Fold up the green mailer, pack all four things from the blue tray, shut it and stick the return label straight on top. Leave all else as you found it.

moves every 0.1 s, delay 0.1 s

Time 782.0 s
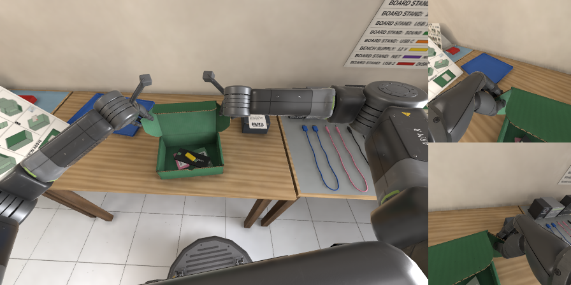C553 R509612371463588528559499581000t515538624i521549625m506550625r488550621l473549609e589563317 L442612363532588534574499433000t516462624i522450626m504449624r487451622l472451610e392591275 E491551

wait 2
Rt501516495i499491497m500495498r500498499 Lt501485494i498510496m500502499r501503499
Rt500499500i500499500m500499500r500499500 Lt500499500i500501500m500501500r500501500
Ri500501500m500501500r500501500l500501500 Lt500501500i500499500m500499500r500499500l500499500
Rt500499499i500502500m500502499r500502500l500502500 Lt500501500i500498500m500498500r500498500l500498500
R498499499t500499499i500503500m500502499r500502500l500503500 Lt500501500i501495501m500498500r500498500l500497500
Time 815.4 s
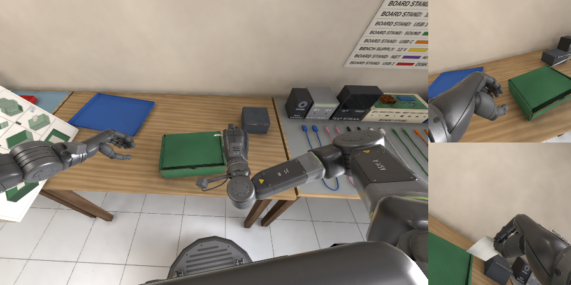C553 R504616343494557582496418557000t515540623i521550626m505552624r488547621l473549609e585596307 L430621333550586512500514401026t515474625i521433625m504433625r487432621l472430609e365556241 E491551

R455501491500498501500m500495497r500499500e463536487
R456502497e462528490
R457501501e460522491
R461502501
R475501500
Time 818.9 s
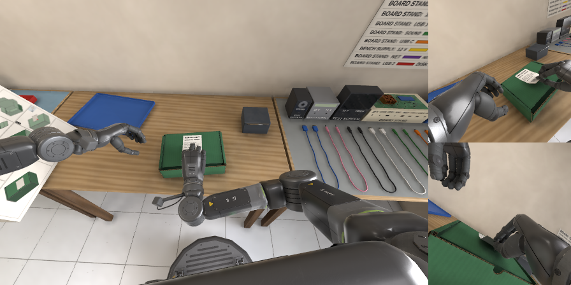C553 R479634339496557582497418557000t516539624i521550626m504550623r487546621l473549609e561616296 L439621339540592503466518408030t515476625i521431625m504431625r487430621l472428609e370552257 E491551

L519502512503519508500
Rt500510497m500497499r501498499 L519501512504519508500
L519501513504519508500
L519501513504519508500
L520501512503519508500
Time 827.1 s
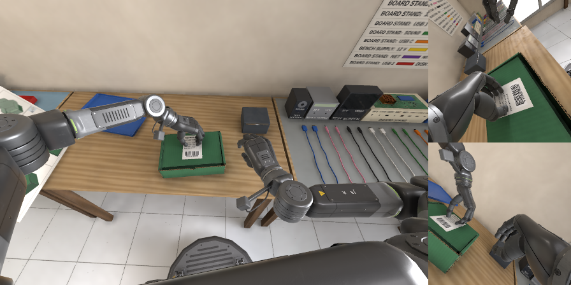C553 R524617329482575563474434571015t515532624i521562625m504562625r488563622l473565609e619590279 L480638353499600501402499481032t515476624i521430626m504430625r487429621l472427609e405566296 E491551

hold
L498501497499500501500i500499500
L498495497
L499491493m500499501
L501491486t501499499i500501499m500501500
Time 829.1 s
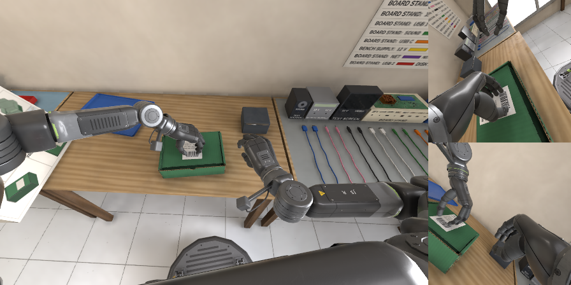C553 R524617329482575563474434571015t515532624i521562625m504562625r488563622l473565609e619590279 L481637340498600500402498481032t515477624i521429625m504430626r487429621l472427609e399561293 E491551

L499505497i500501500e499502499
L499506499
L499506499
L499504499
hold
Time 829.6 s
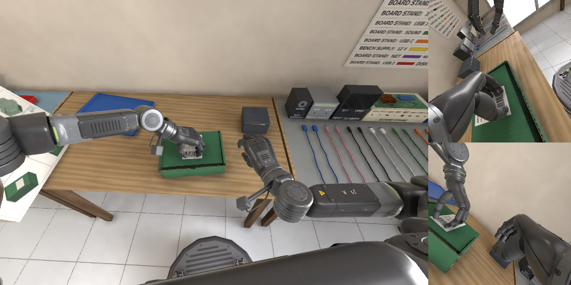C553 R524616329482575563474434571015t515532624i521562625m504562625r488563622l473565609e619590279 L481639340499600500402499481031t515477624i521430625m504431625r487429621l472427609e399562293 E491551

L498499499i500499500m500498500
L497493499
L490483499500497500500
L480473498500494500500
L470467496500491500500e475476482
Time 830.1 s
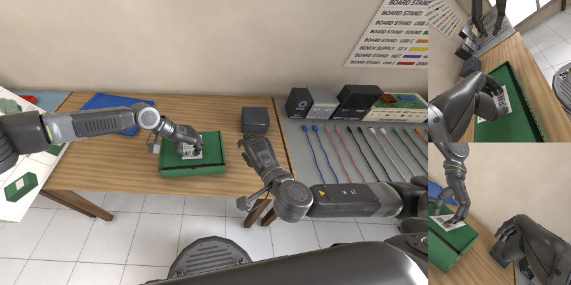C553 R524617329482575563474434571015t515532624i521562625m504562625r488563622l473565609e619590278 L477633340498600500403498477033t515477624i521429625m504429625r487429621l472427609e395559290 E491551

L465466494500489500500m500501500e472474477
L462465494500488500500e471476473
L461465495500488500500e473477471
L469471496499490500500e480483476
Re500500500 L484484498
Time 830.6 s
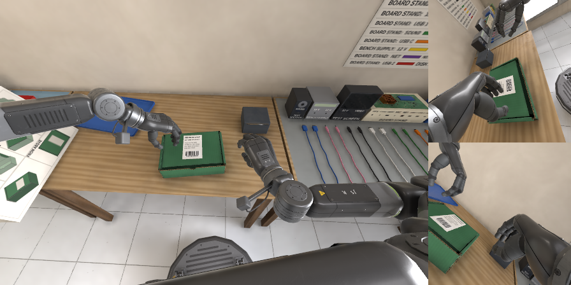C553 R524617329482575563474434571015t515532624i521562625m504562625r488563622l473565609e619591279 L459617338499600500409499458032t515477624i521429625m504430625r487429621l472427609e382548278 E491551

L496496499
hold
hold
hold
hold
L499500499
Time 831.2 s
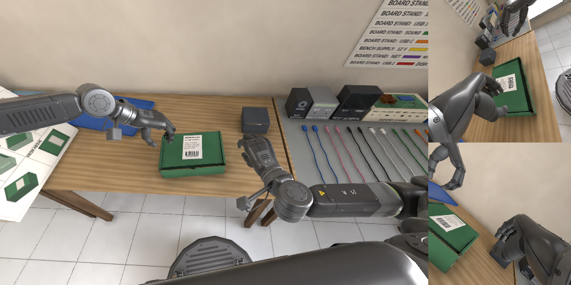C553 R524617329482575563474434571015t515532624i521562625m504562625r488563622l473565609e619590278 L458616338499600499409498458032t515477624i521429625m504430625r487429621l472427609e381548277 E491551

L499501500
hold
hold
hold
B502504499
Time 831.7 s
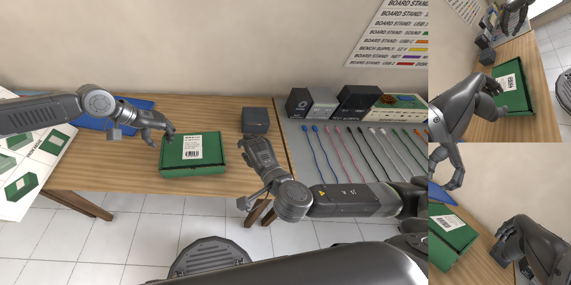C553 R524617329482575563474434571015t515532624i521562625m504562625r488563622l473565609e619590278 L458616338499600499409498458032t515477624i521429625m504430625r487429621l472427609e381548277 E491551

B507514495
B514528489
B520540484
R493499502499500499500 L493502502500500499500 B524548482
B525550482
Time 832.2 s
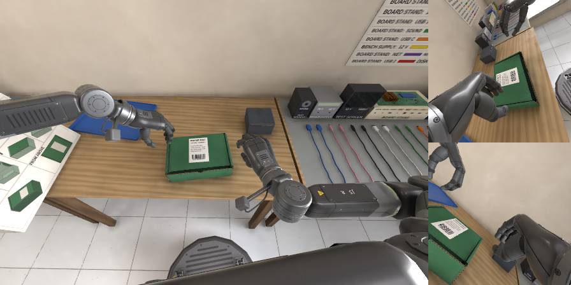C553 R523617329482576563474435571015t515532624i521562625m504562625r488563622l473565609e617591280 L457616338498600499409498458032t515477624i521429625m504430625r487429621l472427609e380548277 E491551

B522545484
B517535487
B510521492
hold
hold
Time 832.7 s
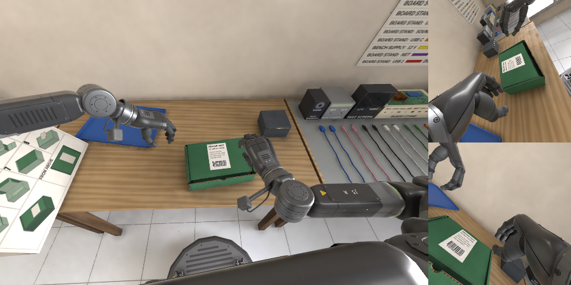C553 R526616329483576563474435572015t515532624i521562625m504562625r488563622l473565609e622590277 L460616337499600499409499458032t515477624i521429625m504430625r487429621l472427609e384548277 E491551

L503498498
hold
hold
hold
hold
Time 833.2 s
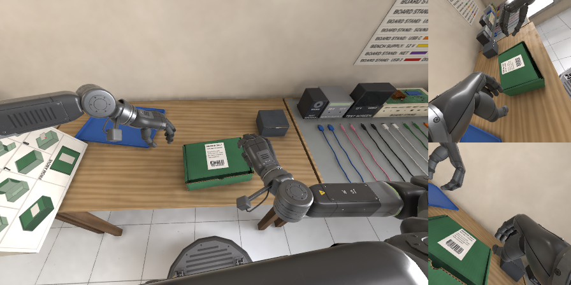C553 R524617329482576563474435571015t515532624i521562625m504562625r488563622l473565609e619590279 L458616338499600499409499458032t515477624i521429625m504430625r487429621l472427609e382548277 E491551

hold
hold
E505499
E524498
E555496
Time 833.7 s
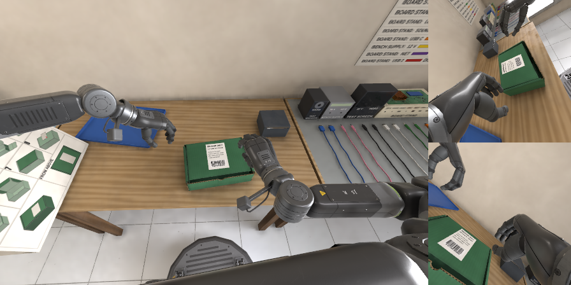C553 R526617329484576563476435572015t515532624i521562625m504562625r488563622l473565609e620590276 L461616339499600500408499460032t515477624i521429625m504430625r487429621l472427609e382548280 E492551

E590494
E618492
E632491
E630491
E614492
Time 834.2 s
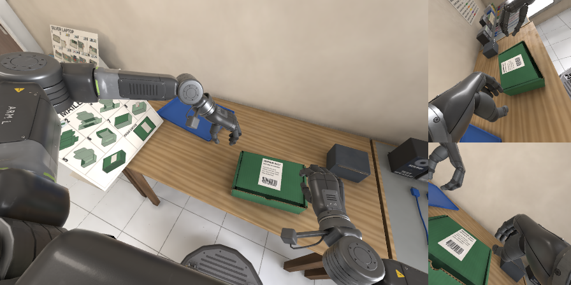C550 R576617298521576562519435573015t515532624i521562625m504562625r488563622l473565609e626591203 L527617343499600500401499516032t515477624i521429625m504430625r487429621l472427609e429549336 E525549

E583494
hold
hold
hold
hold
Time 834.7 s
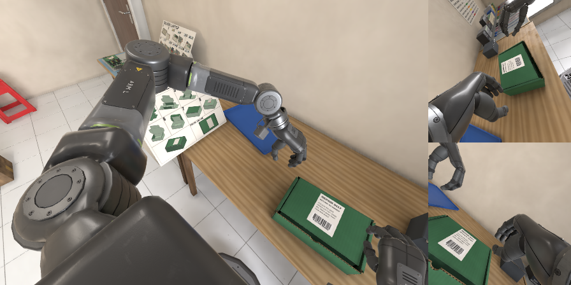C549 R592618274538576553539435565015t515532624i521562625m504562625r488563622l473565609e613592168 L557617330499600501410499544032t515477624i521429625m504430625r487429621l472427609e462549352 E542548

hold
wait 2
L485492512499489501500t500505500i500495500m500495500r500495500l500495500
L471484525498478502500t500507500i500493500m500493500r500493500l500493500
L463478534497472502500
L463477534497472502500e457488492
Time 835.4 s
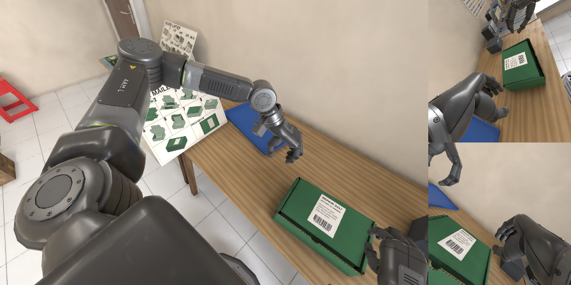C549 R592618274538576553539435565015t515532624i521562625m504562625r488563622l473565609e612592168 L550614337497600499404498526042t515482624i521424625m504425625r487424621l472422609e450546351 E542548

L463477533497472502500e457487489
L464477533497472502500
L464479532497472503500
L465476533497472503500
L464478532497472503500
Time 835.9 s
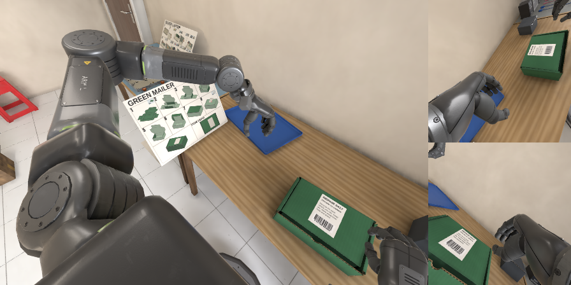C549 R592617274538576553539435565015t515532624i521562625m504562625r488563622l473565609e613591168 L533602354496600491403495478046t515484624i521422625m504423625r487422621l472420609e431542345 E542548

L463477533497472503500
L463477532497473503500
L463477533497472503500e478500488
L463479532497472503500e484499490
L462480533497472503500
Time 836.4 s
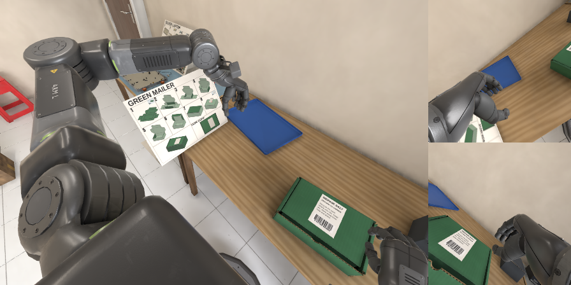C549 R592618274538576553539435565015t515532624i521562625m504562625r488563622l473565609e613591168 L514592370499599484424489435046t515484624i521422625m504423625r487422621l472420609e418544339 E542548

L463486532497473503500
L463490532498472503500
L464492532497472504500
L465492532497473504500
L465493534497472503500
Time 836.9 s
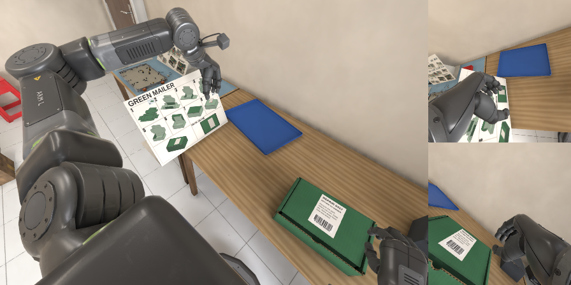C549 R592618274538576553539435565015t515532624i521562625m504562625r488563622l473565609e613592168 L495586386503598479464481409046t515484624i521422625m504423625r487422621l472420609e414546336 E542548

L466494533498472503500
L465495532497472503500e504494502
L465494531497473503500e506491503
L464494531497473503500
L463495532498472503500
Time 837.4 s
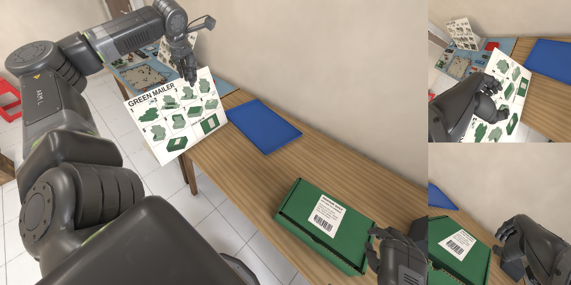C549 R592618274538576553539435565015t515532624i521562625m504562625r488563622l473565609e613592168 L477583403510597477511476404046t515484624i521422625m504423625r487422621l472420609e416543337 E542548

L463495532498472503500
L464495533498472503500
L465495533497472503500
L467494530497474503500
L480495519499483503500
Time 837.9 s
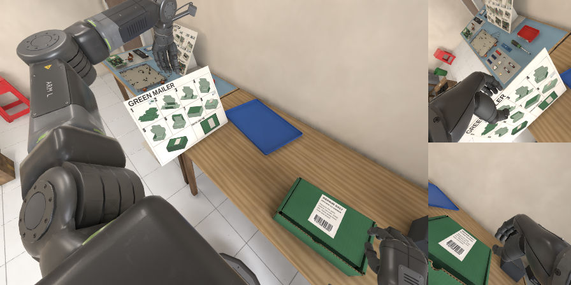C549 R592618274538576553539435565015t515532624i521562625m504562625r488563622l473565609e613592168 L456581420518596478559472424046t515484624i521422625m504423625r487422621l472420609e425539342 E542548

L492497507500493502500
hold
hold
hold
hold
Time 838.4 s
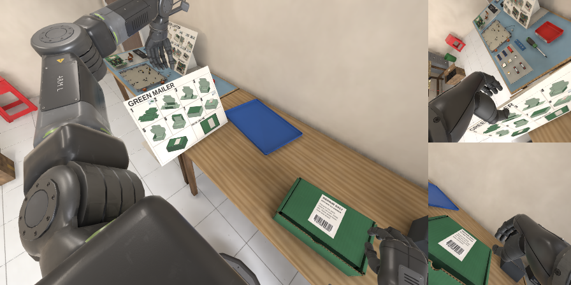C549 R592618274538576553539435565015t515532624i521562625m504562625r488563622l473565609e613591168 L453581422518596479564473428046t515484624i521422625m504423625r487422621l472420609e427539342 E542548

hold
L502498500
L503498500
hold
hold
hold
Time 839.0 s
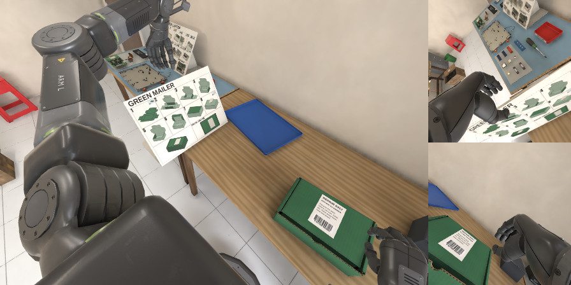C549 R592618274538576553539435565015t515532624i521562625m504562625r488563622l473565609e613592168 L454581423518596479564473428046t515484624i521422625m504423625r487422621l472420609e428538343 E542548

L501512498500503500500e496502499
L501526497500506500500e491507497
L501530497500506500500
L502525497500505500500
L504519496
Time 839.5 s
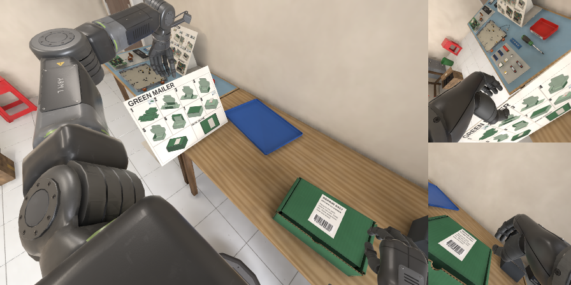C549 R592618274538576553539435565015t515532624i521562625m504562625r488563622l473565609e613592168 L454591422516596478558473424046t515484624i521422625m504423625r487422621l472420609e425541342 E542548

L505516494
L505514494
L504512495
L503507497
hold
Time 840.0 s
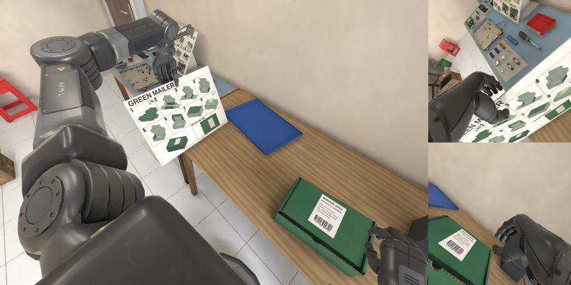C549 R592618274538576553539435565015t515532624i521562625m504562625r488563622l473565609e613591168 L456598420516596478558473423046t515484624i521422625m504423625r487422621l472420609e423544341 E542548

hold
L501499499
hold
Lt500494500i500505500m500504500r500505500l500506500
hold
Li500505500m500505500r500505500l500506500
Lt500496500i500505500m500504500r500505500l500506500
Lt500496500i500505500m500504500r500505500l500506500
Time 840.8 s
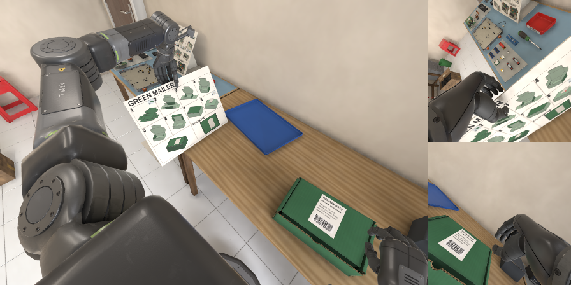C549 R592618274538576553539435565015t515532624i521562625m504562625r488563622l473565609e613591168 L456598420516596478558473423035t515478624i521428625m504428625r487428621l472427609e423544341 E542548

Li500505500m500504500r500505500l501505500
Lt500496500i500505500m500504500r500505500l501505500
Lt500496500i500505500m500504500r500505500l500505500
Lt500496500i500505500m500504500r500505500l500505500
Lt500496500i500505500m500504500r500505500l500505500
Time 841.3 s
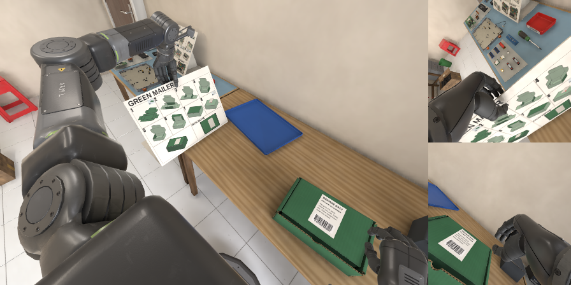C549 R592618274538576553539435565015t515532624i521562625m504562625r488563622l473565609e613591168 L456598420516596478558473423021t515472624i521437626m504435625r487437621l472437609e423544341 E542548

Lt500496500i500505500m500504500r500505500l500505500
Lt500496500i500506500m500504500r500505500l500505500
Lt500496500i500506500m500504500r500505500l500505500
Lt500495500i500506500m500505500r500505500l500505500
Lt500495500i500506500m500505500r500505500l500504500
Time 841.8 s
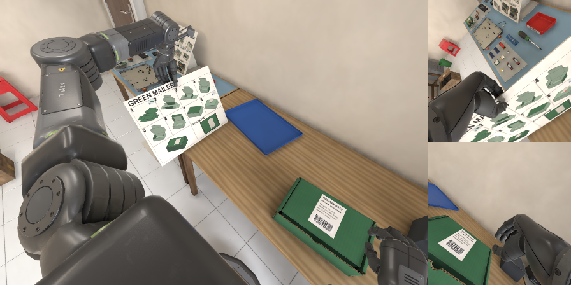C549 R592618274538576553539435565015t515532624i521562625m504562625r488563622l473565609e613591168 L456598420516596478558473423007t515466624i521445626m504441625r487445622l472445609e423544341 E542548

Lt500495500m500505500r500505500
Lt499500500m500505500r500503500
Lm500505500
Lt500492497i499508497m500500499r500504500l500504500
Lt502479493i498513495m500502498
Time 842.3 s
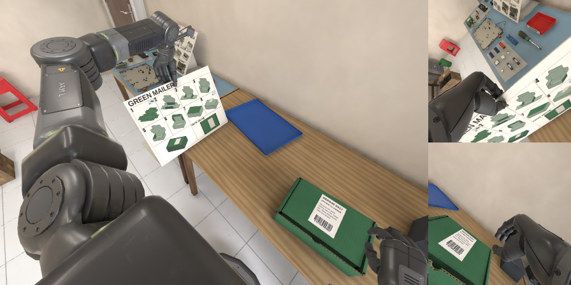C549 R592618274538576553539435565015t515532624i521562625m504562625r488563622l473565609e613591168 L456598420516596478558473423002t515465625i521448626m504448625r487449622l472447609e423544341 E542548

Lt504469486i498518492m500504496
Lt504468485i498518492m500505497r501505497l501502499
Li499519492r502507497
hold
Li497519491r501505497
L503498499501502500500r501505497
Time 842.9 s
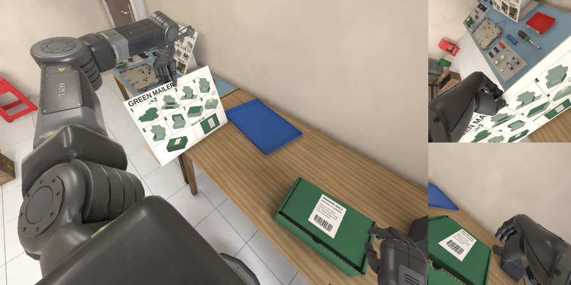C549 R592618274538576553539435565015t515532624i521562625m504562625r488563622l473565609e613591168 L456598420516596477557472423000t515462624i521449626m504449623r487451622l472450609e423544341 E542548

L507498498501507501500
L512498496501513501500
L517498494501517501500
L518499491501519500500
L517499488500520500500t502471486i497521490r501504498
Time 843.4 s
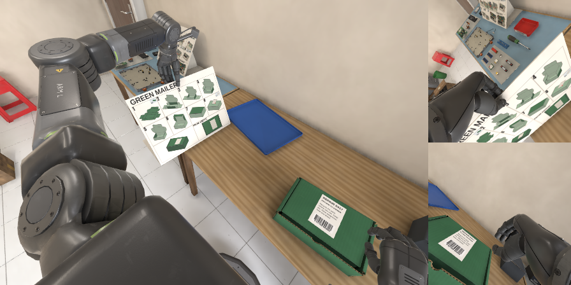C549 R592618274538576553539435565015t515532624i521562625m504562625r488563622l473565609e613591168 L462598418511596476539473412000t517461624i522448626m504449623r488452621l473451608e422544341 E542548

L515499484500520501500
L514499481500520501500
L515499479500519500500
L517499479500519500500
L520499480500519500500e495498496
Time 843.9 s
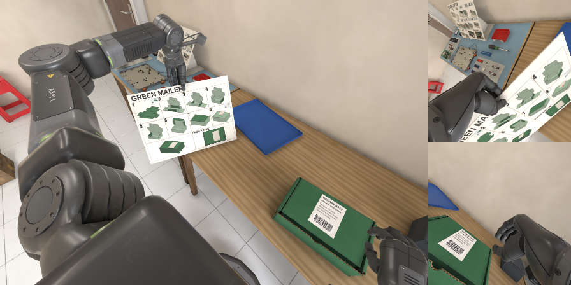C549 R592618274538576553539435565015t515532624i521562625m504562625r488563622l473565609e613591168 L469598409502596473508473404000t517461624i522448626m504449623r488452622l473451608e417547338 E542548

L524500481500520500500
L526500483500520500500
L527500485500520500500
L527500488500519500500
L529500490501519500500
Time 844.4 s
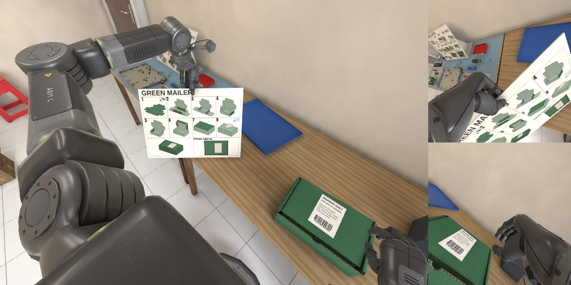C549 R592618274538576553539435565015t515532624i521562625m504562625r488563622l473565609e613592168 L481598402493596474476473407000t517461624i522448626m504449623r488452622l473451608e418545339 E542548

L524500493501515500500t501471487m501503499
L513500496500508500500
L504499499
hold
L501499500501500500500
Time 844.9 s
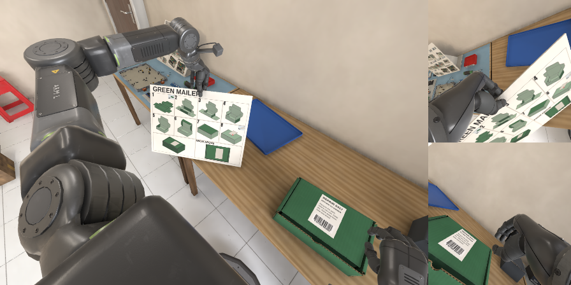C549 R592618274538576553539435565015t515532624i521562625m504562625r488563622l473565609e613592168 L487598400489596475463473411000t516461624i522448626m504449624r488451622l472451609e421544340 E542548

L501499499501501500500
L505498498501507500500t500471486i497520491l502501500
L510498497501514500500
L516498497501517500500
L521498497500517500500t500472486i498522490m500504498l499500500
L524499497500516500500
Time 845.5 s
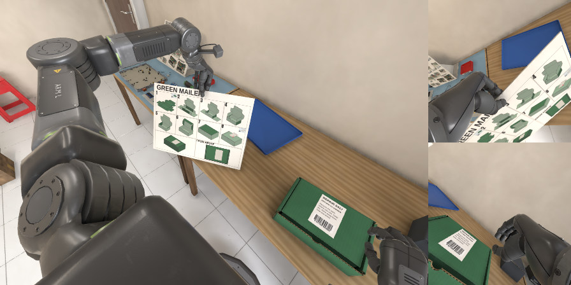C549 R592618274538576553539435565015t515532624i521562625m504562625r488563622l473565609e613592168 L492598399485596478448473419000t516461624i521447626m504449624r488452622l474451609e424544342 E542548

L526499497501515500500
L526499497501514499500
L527498497501514499500l501501500e518493507
L525498497501514500500
L525498496501515500500
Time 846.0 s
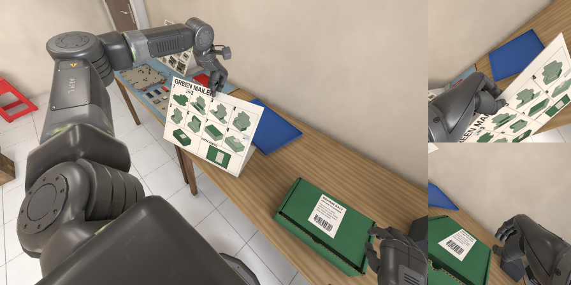C549 R592618274538576553539435565015t515532624i521562625m504562625r488563622l473565609e613591168 L504598398480596482429473435000t516460624i520447626m504449624r488452622l473452609e433541345 E542548

L524499494501515499500
L523499493501515499500
L515500494501510500500
L507501497
hold
